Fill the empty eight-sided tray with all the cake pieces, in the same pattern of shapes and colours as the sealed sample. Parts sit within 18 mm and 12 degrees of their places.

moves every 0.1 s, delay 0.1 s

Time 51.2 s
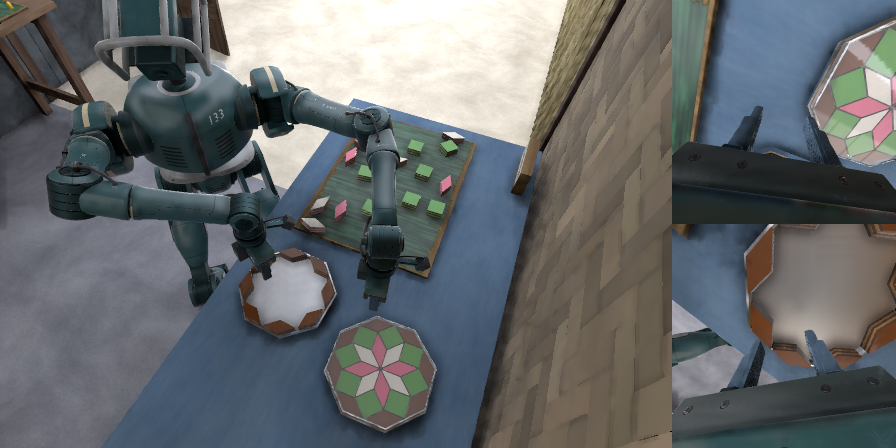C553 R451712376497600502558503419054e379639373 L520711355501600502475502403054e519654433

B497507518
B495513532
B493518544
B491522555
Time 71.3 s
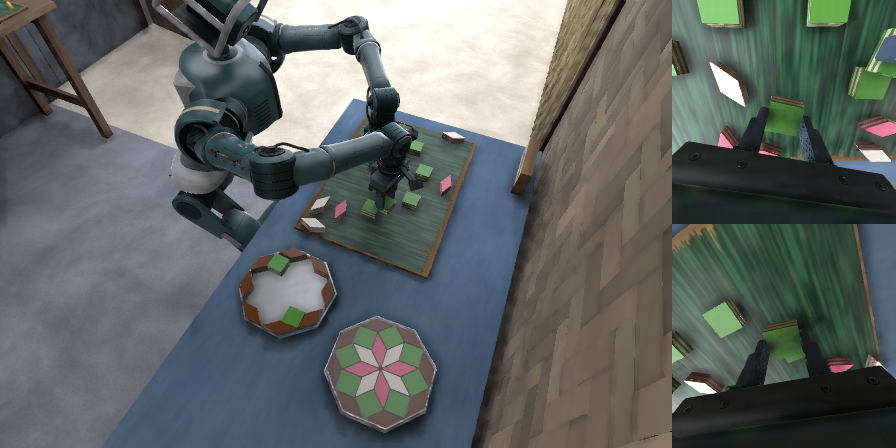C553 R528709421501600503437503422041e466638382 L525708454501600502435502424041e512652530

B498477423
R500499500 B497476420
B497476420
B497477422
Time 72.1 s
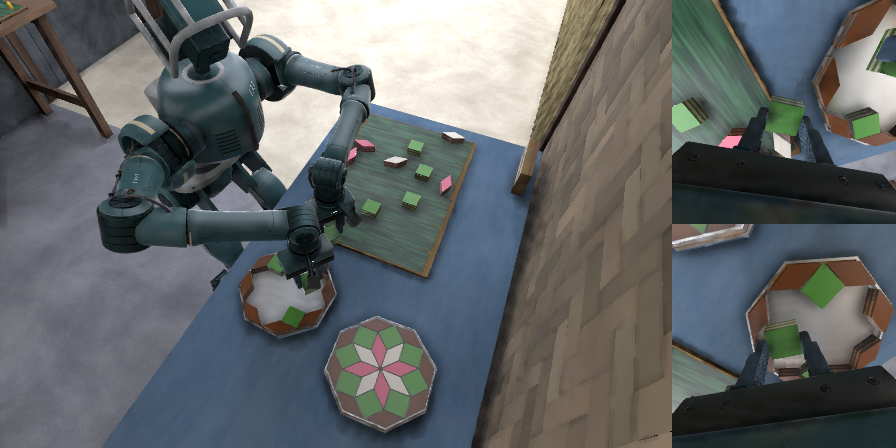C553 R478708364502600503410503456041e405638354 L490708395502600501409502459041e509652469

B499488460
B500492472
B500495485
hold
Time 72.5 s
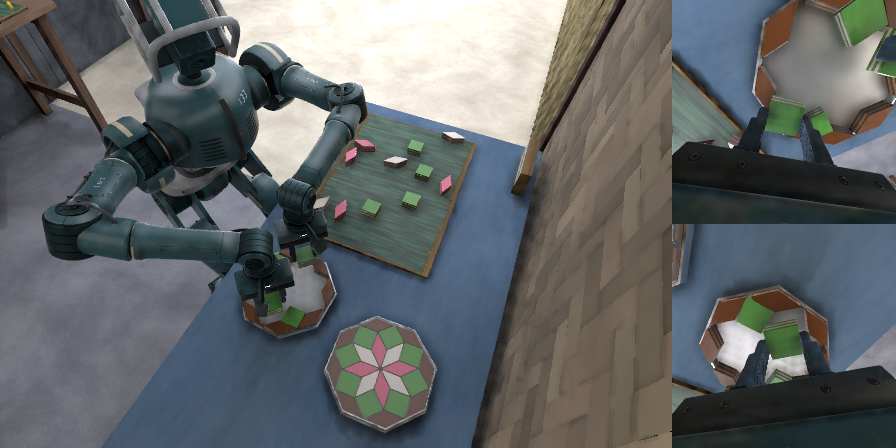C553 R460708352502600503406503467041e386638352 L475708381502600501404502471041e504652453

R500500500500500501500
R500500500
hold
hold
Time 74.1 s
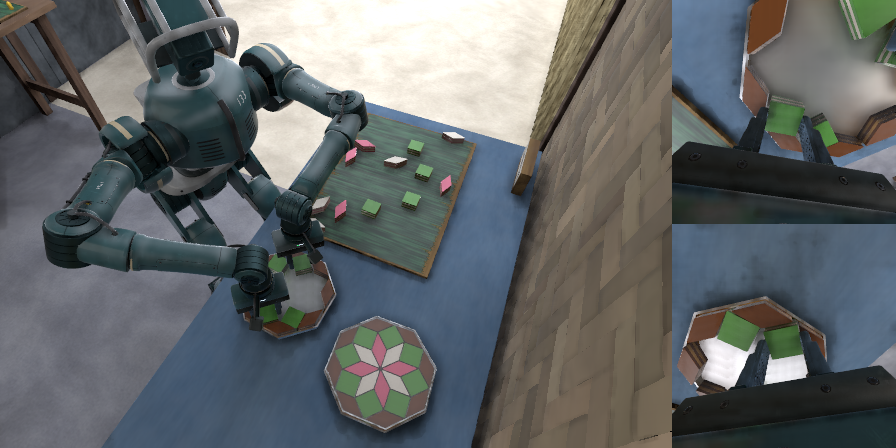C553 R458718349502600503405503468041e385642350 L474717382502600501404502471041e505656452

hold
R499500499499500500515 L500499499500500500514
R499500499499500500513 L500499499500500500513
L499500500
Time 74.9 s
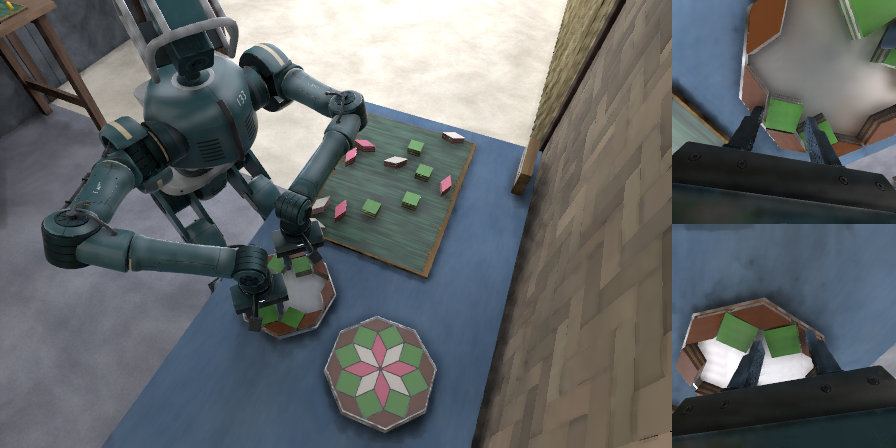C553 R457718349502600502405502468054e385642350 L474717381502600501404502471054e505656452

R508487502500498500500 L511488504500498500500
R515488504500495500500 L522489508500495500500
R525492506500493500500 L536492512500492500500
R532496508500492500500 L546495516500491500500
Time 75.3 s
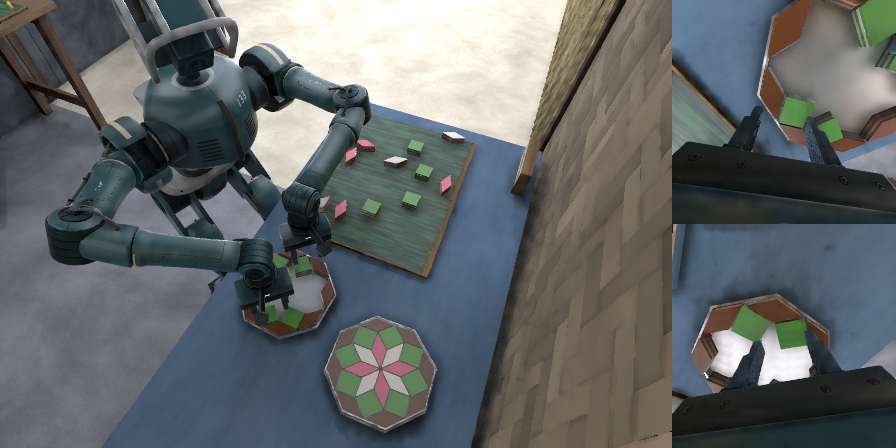C553 R462713350502600502407503464054e387641351 L480712384502600501406502467054e507654454

R537499509500491500500 L552498518501491500500
R539500509500491500500 L554499519501491500500
R538501509500491500500 L554500518500491500500
R538500509500491500500 L553500518500491500500
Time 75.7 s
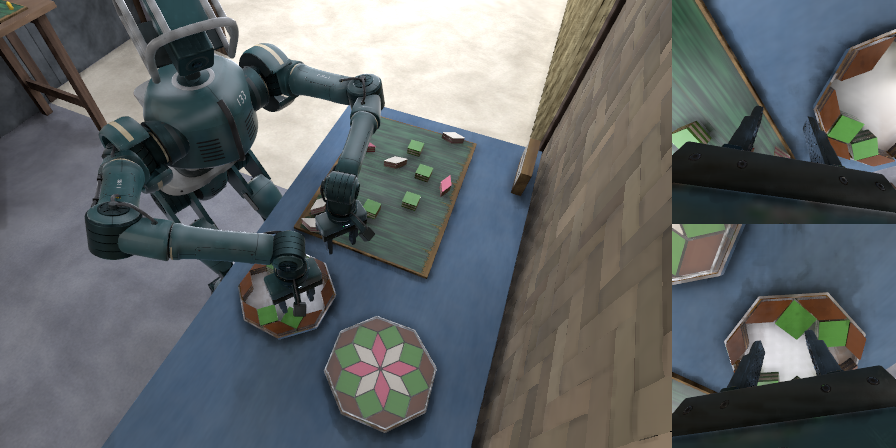C553 R477712354501600503412502452054e402642354 L502711391502600501411502455054e516654465

R537499509500491500500 L552500518500491500500
R536500509500491499500 L550500517500491500500
R529500507499492499500 L541500514500492499500
R521500505499494500500 L529500510500494499500
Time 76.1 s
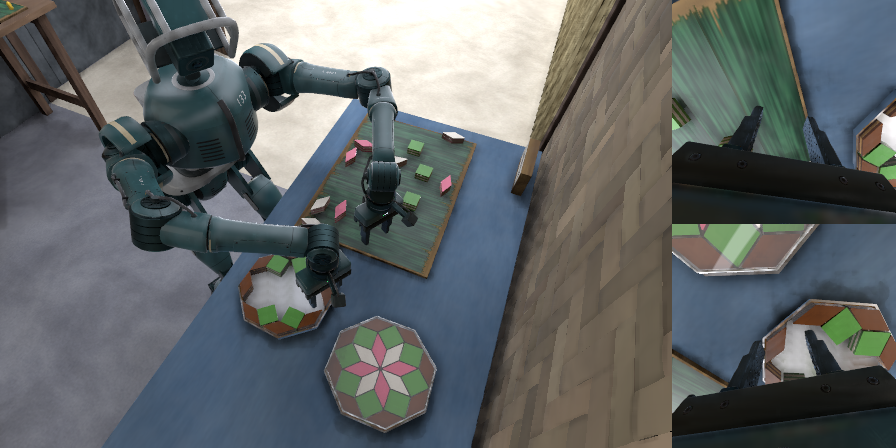C553 R492712358501600503419502441054e417646360 L523711398501600501418502443054e522655474

R510500502500496500500 L514500505500496500500
L505500502
hold
R500500500
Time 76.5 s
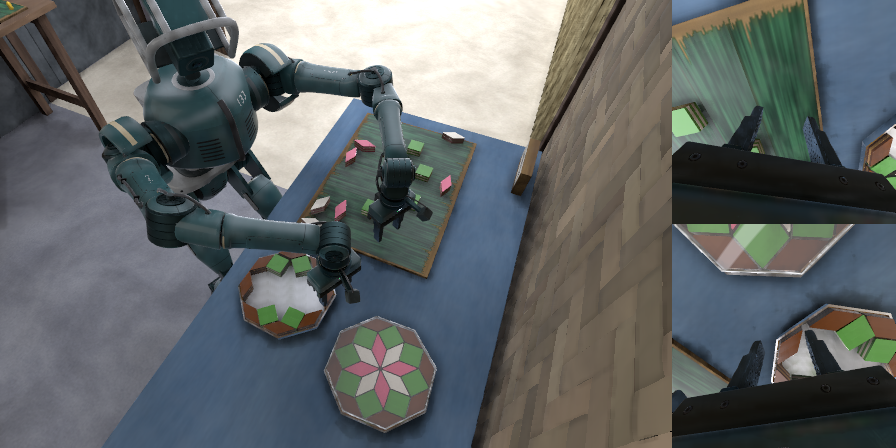C553 R496712359501600503422502437054e422647363 L529711400501600501420502439054e523655477

hold
hold
R501500500
hold
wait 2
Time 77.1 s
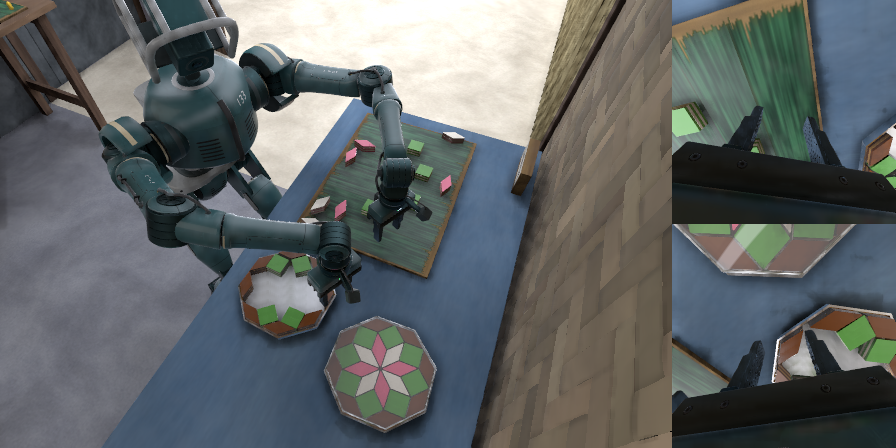C553 R496712359501600503422502437054e422647364 L529711400501600501420502440054e523655477

B500501504
B500505514
B499511529
L501500501500500500500 B499517545
B498521558
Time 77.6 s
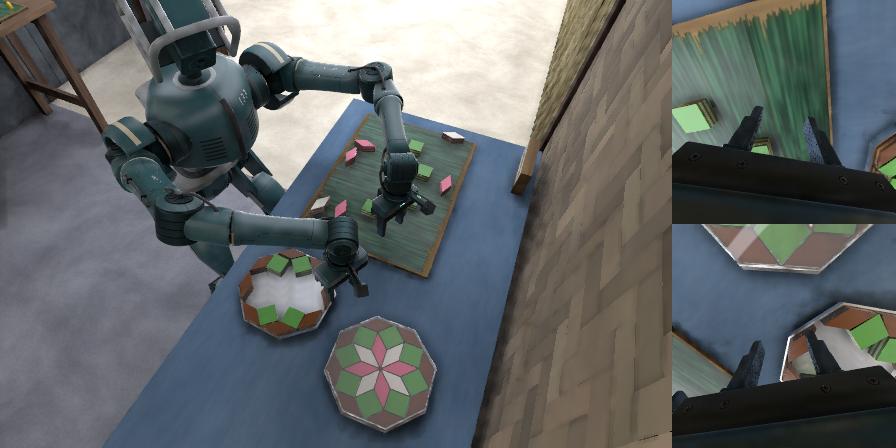C553 R502712364501600503425503434054e428647366 L533711407502600502423502437054e524655483

B498524567
B497526572
B497527574
B497526572
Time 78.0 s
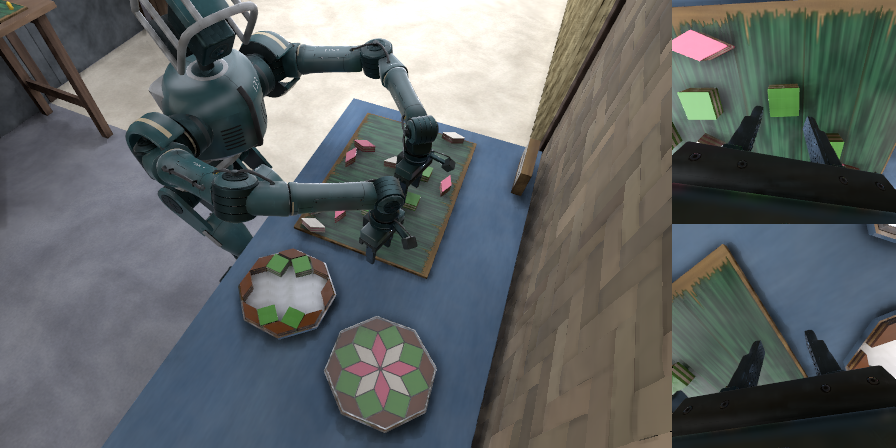C553 R526712392500600503438502421054e453647380 L549711440501600502436502423054e526655513

B497524566
B498520558
B499516546
B499511532
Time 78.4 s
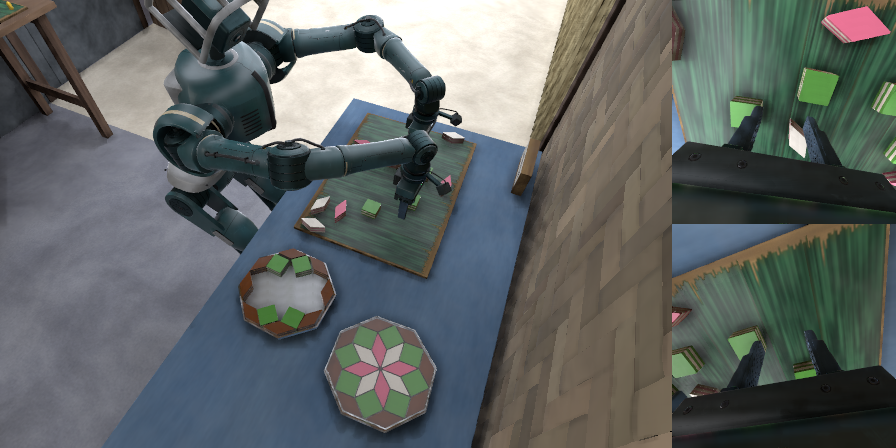C553 R546712426499600503455502411054e476647400 L558711477501600502452502412054e521655544

B499506516
hold
hold
hold
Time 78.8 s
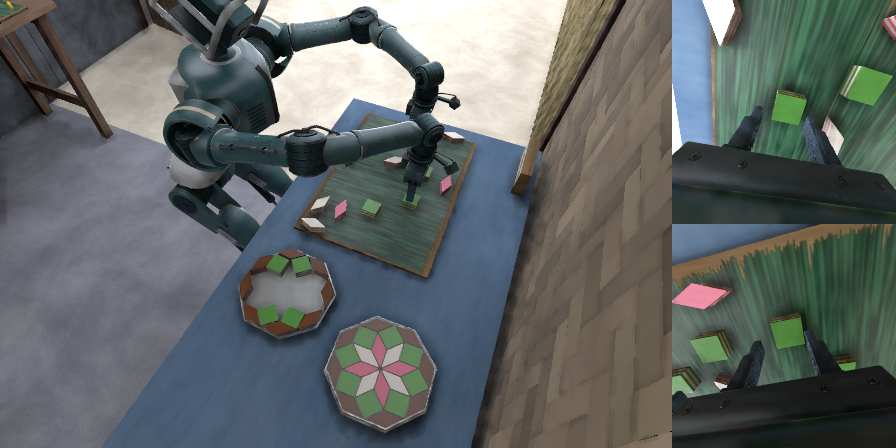C553 R550712437499600503460502408054e482647407 L559711489501600502458502409054e519655554

hold
R499506498 L500506498
R499512497500501500500 L501513496500501500500
R499515497 L501516497
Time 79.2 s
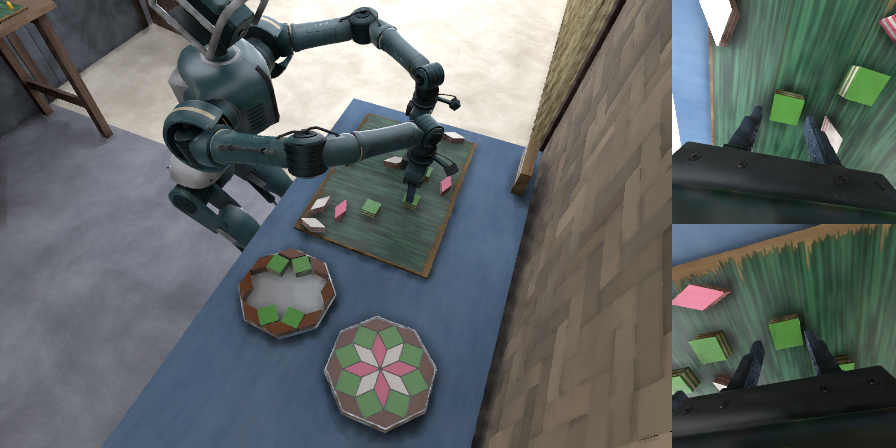C553 R550713436500600503460502408054e482648406 L559712488501600502457502410054e519656553

R500513499 L501513499
R500507500 L500507500
hold
hold
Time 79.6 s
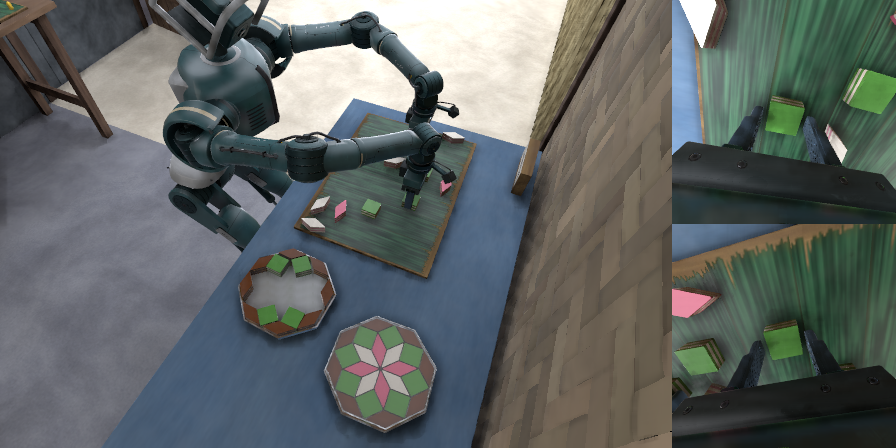C553 R550718435499600503459502409054e482650405 L560717487501600502457502410054e519658552

hold
hold
hold
R500500499
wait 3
R499500500500500500483 L500500500500500500483
hold
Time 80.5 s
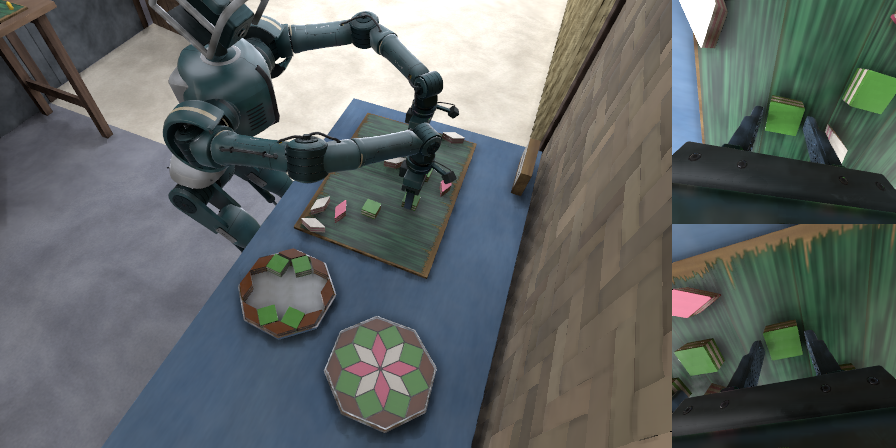C553 R550718435499600503459502409054e482650405 L560717487501600502457502410053e519658552

R500500500
hold
hold
L500500499500500500494
R500499500500500500494 L500499499
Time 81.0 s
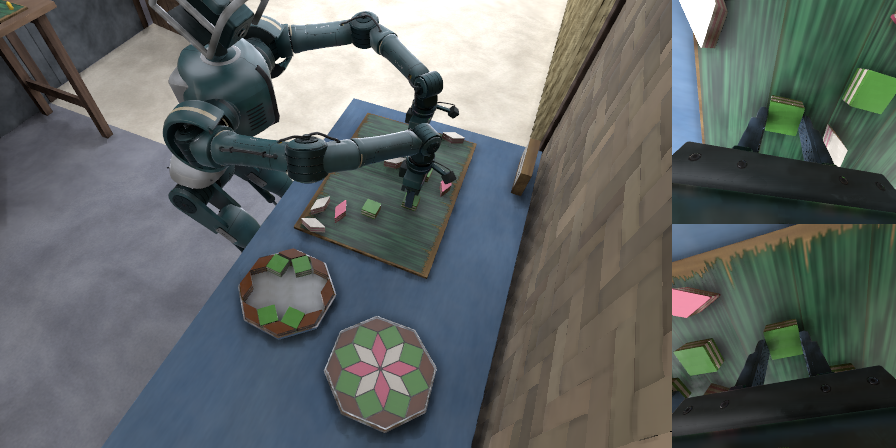C553 R550718435499600503459502409041e482650405 L560717487501600502457502410041e519658552

R500494500 L500494500
R500487500 L500487500
R500482500 L500482500
R498481501 L500481500
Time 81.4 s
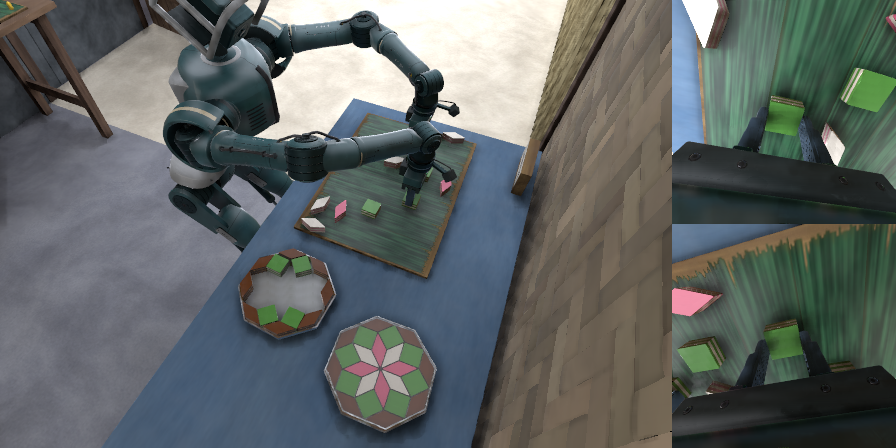C553 R550715435499600503459502409041e482649405 L560715487501600502457502410041e519657552

R489485505500501500500 L498485497500501500500
R478489511500503500500 L496490492500503500500
R465494517500505500500 L494494486500505500500
R455498523500505500500 L492498481500505500500
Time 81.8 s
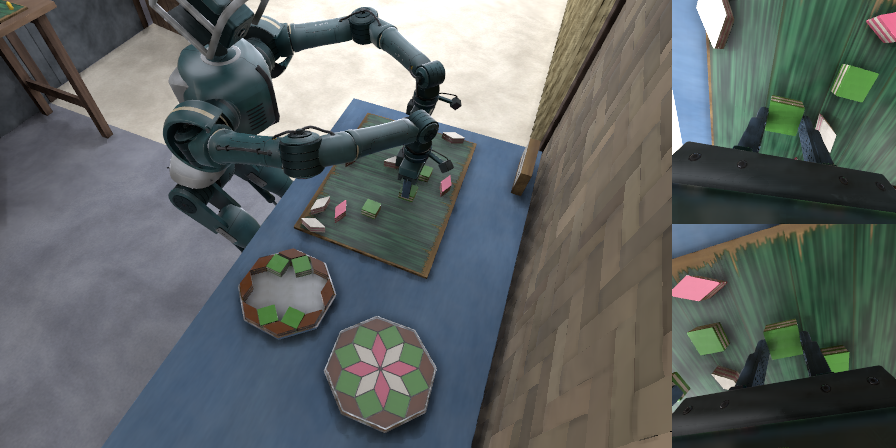C553 R545709437500600503458502409041e479644403 L559709486501600502455502411041e519654551

R451500528500505500500 L488500478500505500500
R452500532501505501500e488483495 L485500475500505500500
R457500534501506501500 L482500473500506500500
R462501534500506501500 L481500473500506500500
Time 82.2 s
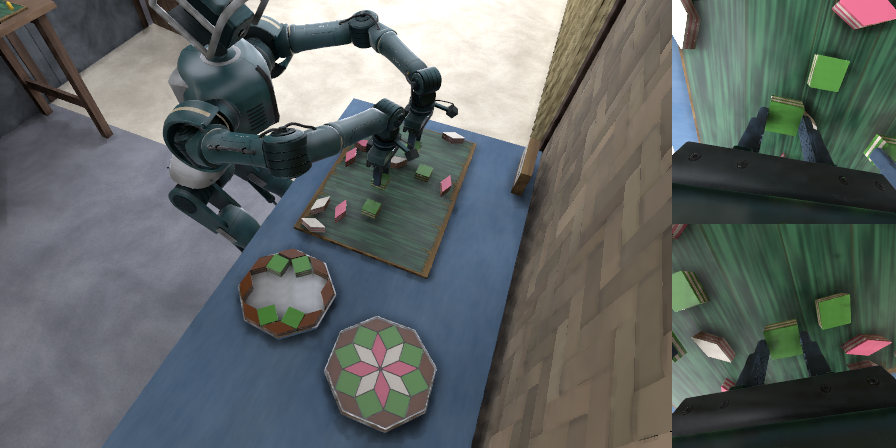C553 R526709448501600503451503413041e473637397 L554708477501600502448502414041e519654545

R470501529500505501500 L483500477500505500500
R478500522500503501500 L487500483500503500500
R488500512501502500500 L492499490500502500500
hold
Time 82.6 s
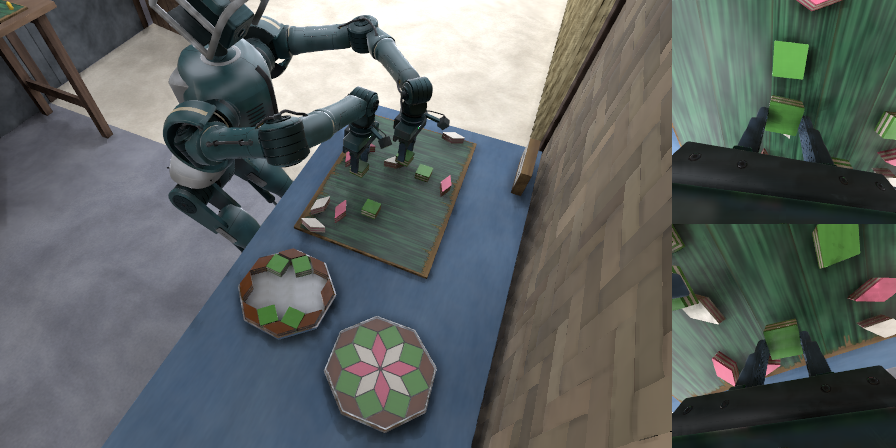C553 R513709460500600502445502417041e473633400 L547708467501600502442502418041e518654538

hold
hold
B500499499
B500497493
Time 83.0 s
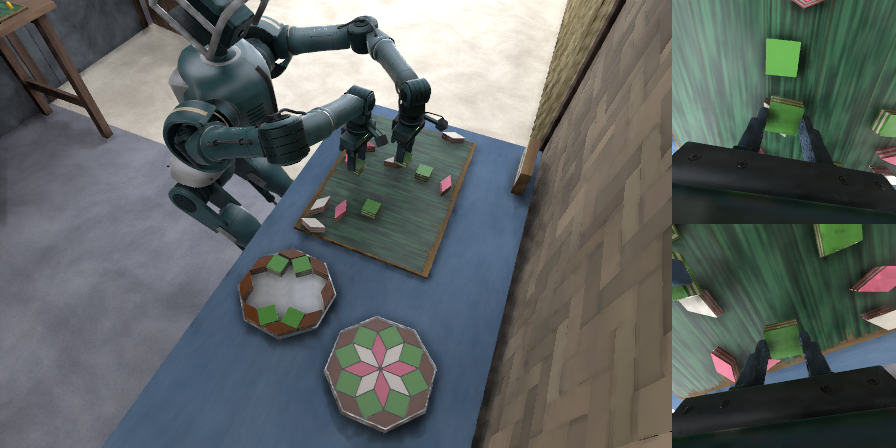C553 R512709461500600503444503417041e472632400 L546708466501600502442502419041e518654537

B501493482
B501487469
B501481457
B501477446
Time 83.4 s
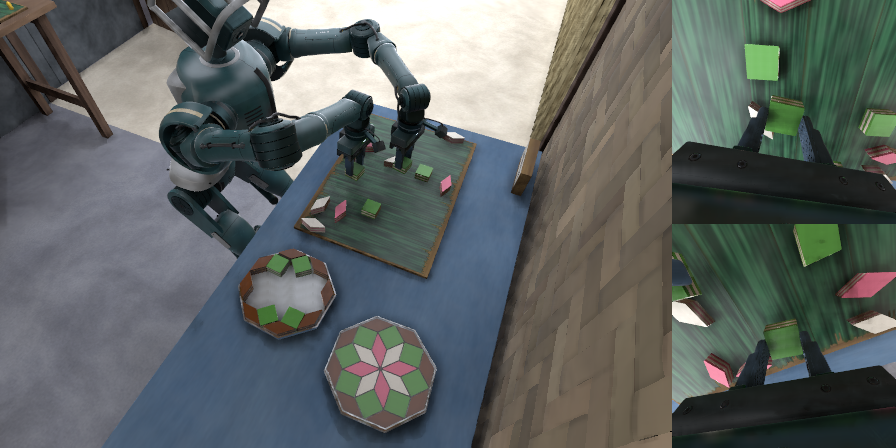C553 R510709454500600503440503420041e467632395 L544708458501600502438502422041e519654530

B502473436
B502470429
B501468424
B501467421
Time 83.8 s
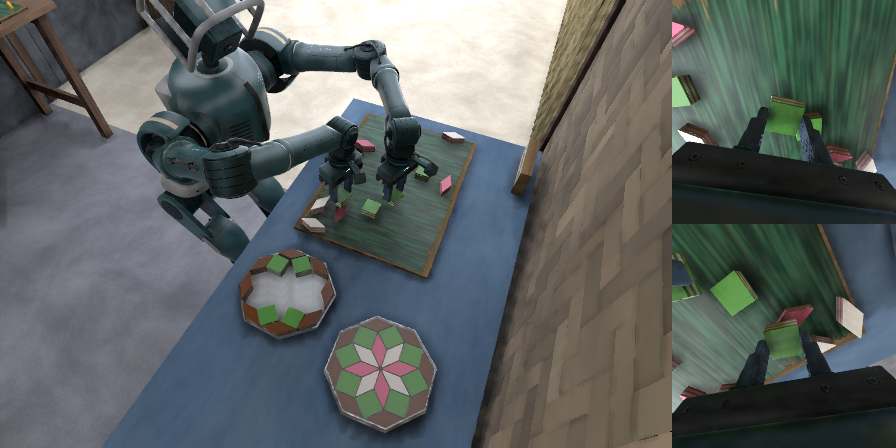C553 R498709427501600503427503432041e446632377 L533708424501600502425502434041e521654500

B501467421
B501467423
B501469427
B501472433
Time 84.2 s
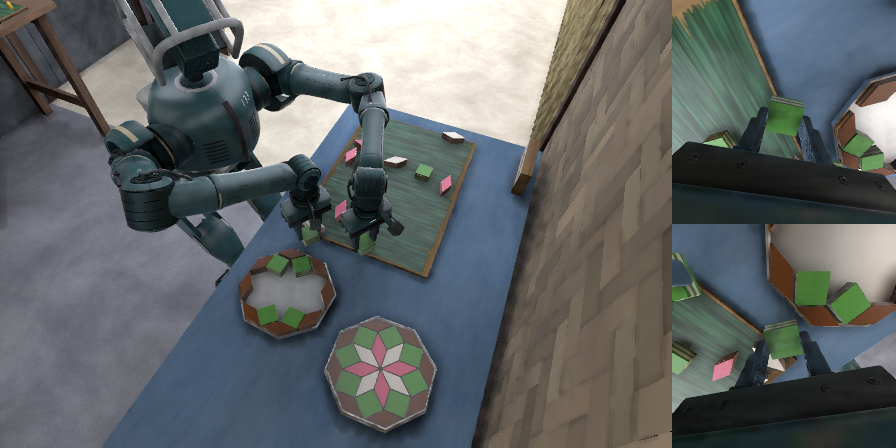C553 R477709397502600503413503450041e414632360 L510708386502600502412502453041e516654463

B502476442
B502480453
B501485464
B500490476
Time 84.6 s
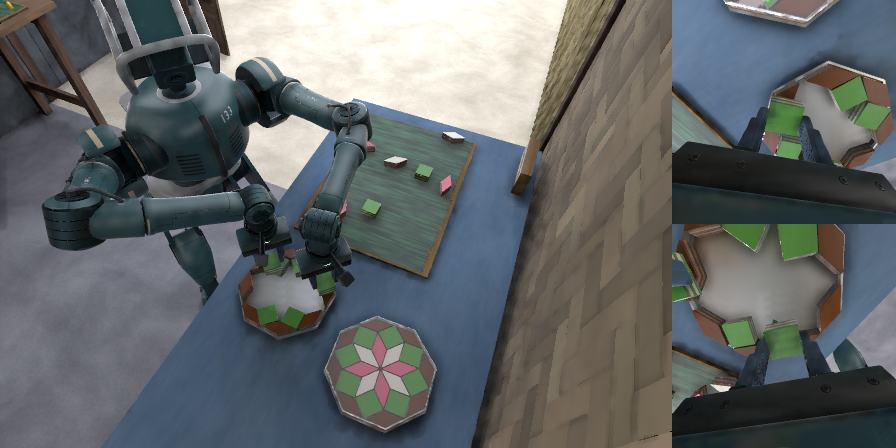C553 R456709377502600503406503466041e388632352 L487708361502600501405503469041e506654435

B500496489
hold
hold
hold
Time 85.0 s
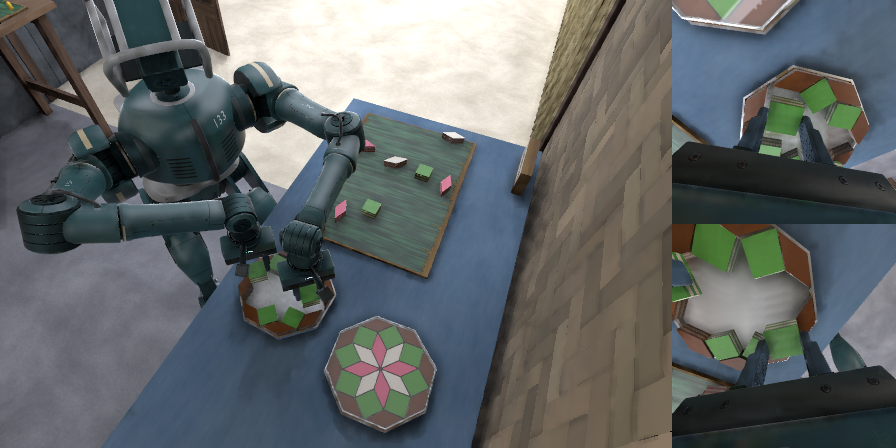C553 R450709373502600502405503470041e382632351 L481708356502600501404503473041e503654429

hold
hold
hold
R501506501500501500500 L501506501
R502512501500502500500 L502513501
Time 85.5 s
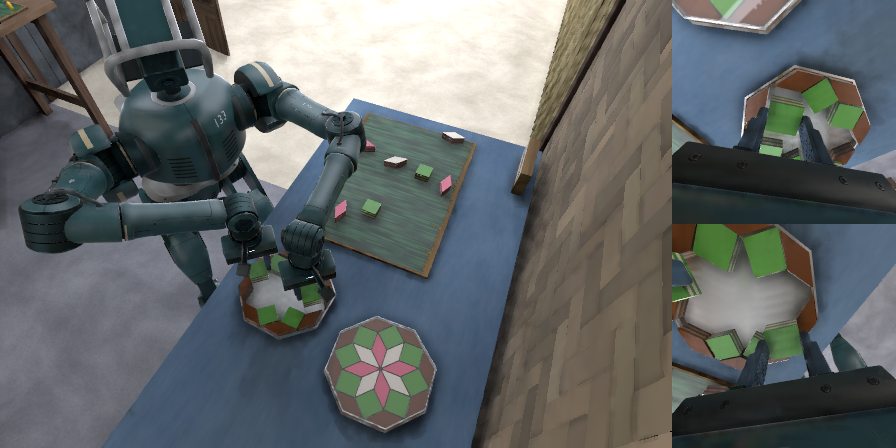C553 R451709374502600502405503470041e382632351 L481708356502600501404502473041e503654429

R502514501 L502516501
R501512501 L501513500
R497511502 L500511499
R495510503 L501510498
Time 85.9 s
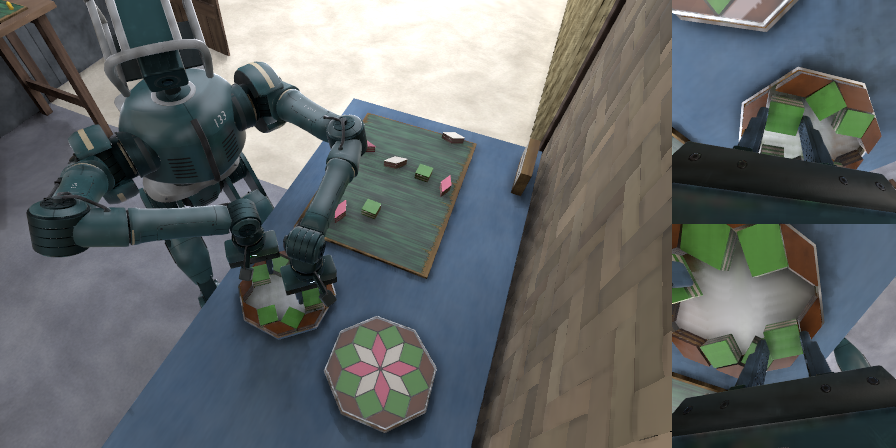C553 R451714374502600502404503472041e384634350 L481714356502600501404502473041e504656429

R496508502 L501508497
R497506502 L501505498
L500503499
hold
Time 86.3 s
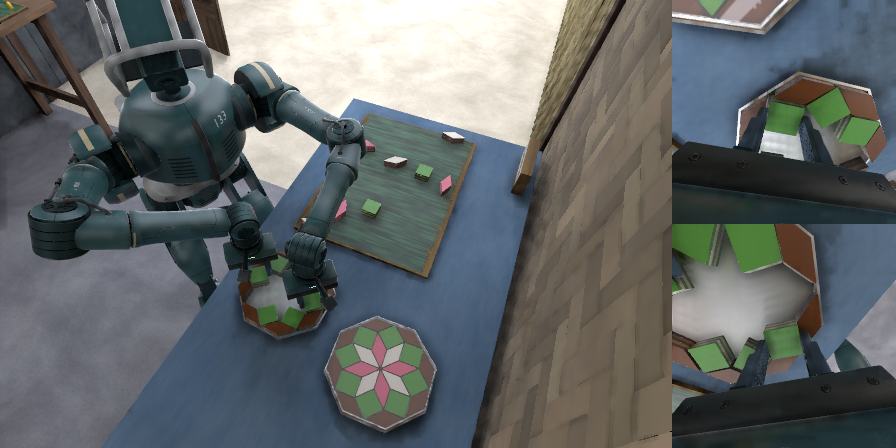C553 R450718375502600502404503472041e384636350 L482717355502600501404502473041e503658429

L500500500
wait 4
L501499501
hold
hold
hold
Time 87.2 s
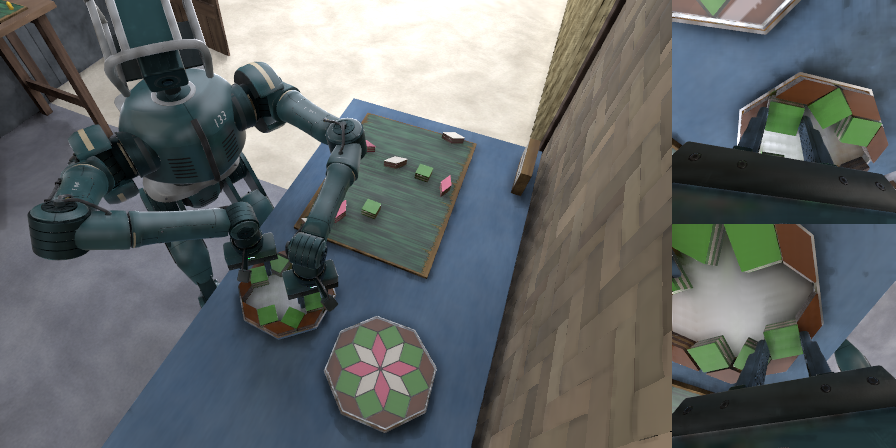C553 R450718375503600502404503472041e384636350 L482717355502600501404502473041e503658429

R499500500500500501514 L500500500500500500514
R499500500500500501513 L500500500500500500513
hold
hold
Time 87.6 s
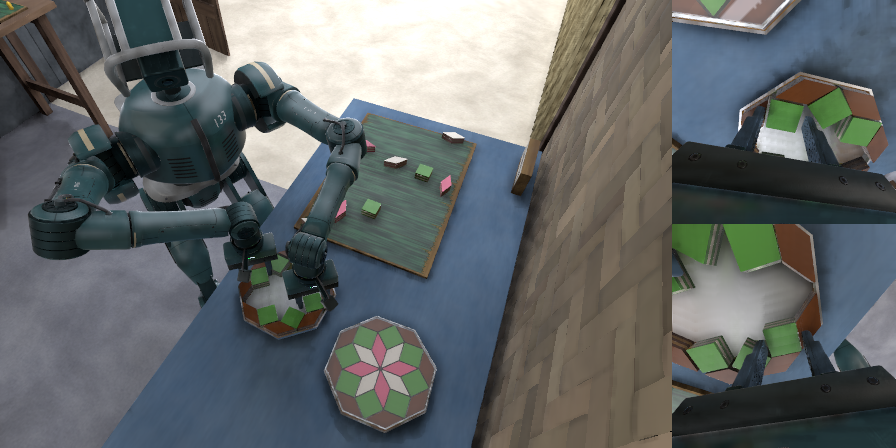C553 R449718375502600502404502472051e384636350 L482717355502600501404502473054e503658429

R501497500 L500498500
R500493500 L499493500
R503489499500498500500 L505489503500498500500
R508488495500495500500 L514488507500495500500
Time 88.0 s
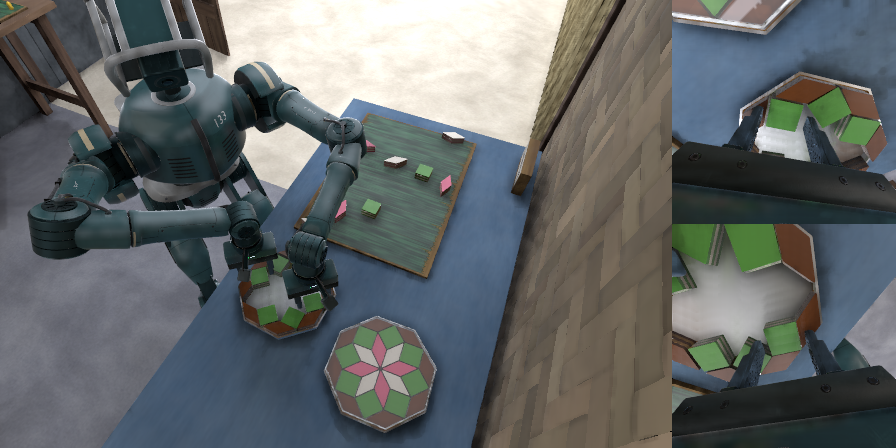C553 R450716375502600502404502472054e384635350 L482716356502600501404502473054e503658429

R516490491500492500500 L527490513499492500500
R522493488500489500500 L538493519500490500500
R527497487500488500500 L546497523500488500500
R528499485500488500500 L549499524500488500500
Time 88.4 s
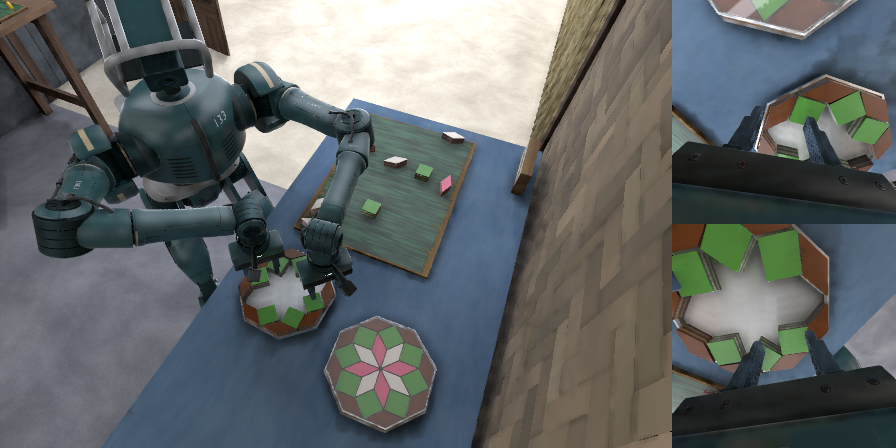C553 R455712372501600502408502461054e386636351 L492712360502600501407502463054e509656435

R528500484500488500500 L550500524500488500500
R528500484500488500500 L549500523501488500500
R524501487500489500500 L543500520501489500500
R518500490499490499500 L533500516500490500500
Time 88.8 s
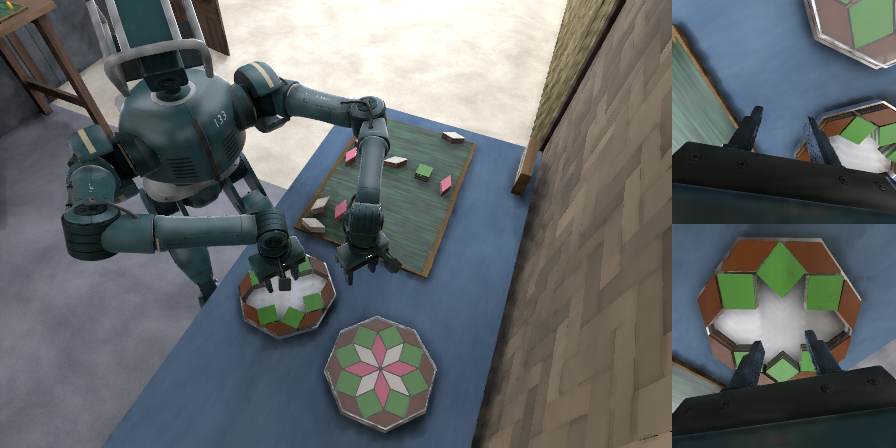C553 R467712366500600503416502446054e395641353 L513711370502600501415502447054e518656447

R511500493499493499500 L521500510500493500500
R505500497 L509500505
R501500499500499500500
R500499500
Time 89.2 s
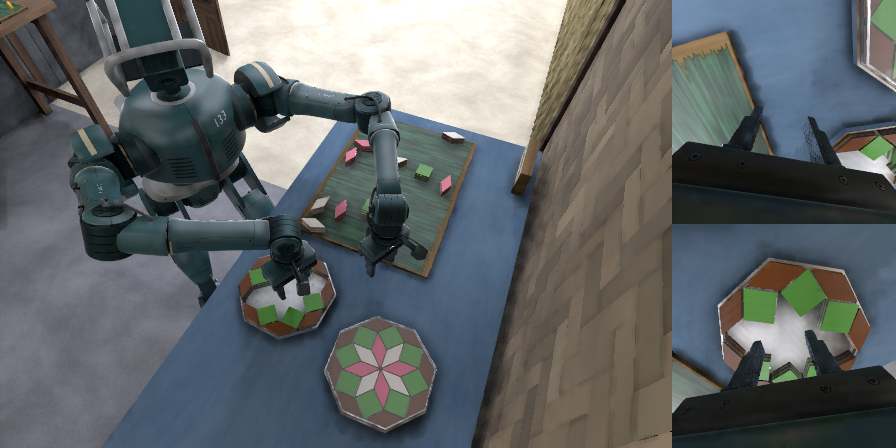C553 R472712363500600503422502437054e399643354 L523711375501600501421502439054e520657452

hold
B500502504
B499507514
B497514529
